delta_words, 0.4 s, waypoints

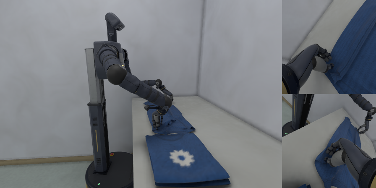R 92 429 882, -1 100 2, -23 -2 97, 13, tips 15 33 125, 21 61 126, 4 61 126, -12 61 122, -27 64 109. L 268 429 1426, 2 100 0, -93 2 37, 13, tips 15 -33 125, 21 -60 125, 4 -61 126, -13 -62 122, -28 -63 109. Base. Camera 447, 0 23 97, 100 2 0

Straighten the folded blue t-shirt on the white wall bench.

R down 1 tipaway 0 open 2t500498500i500501499m500501499 L right 9 down 1 away 3 cw 2 open 1t500500500i500499501m500499499r500500500l500500500 B500500500
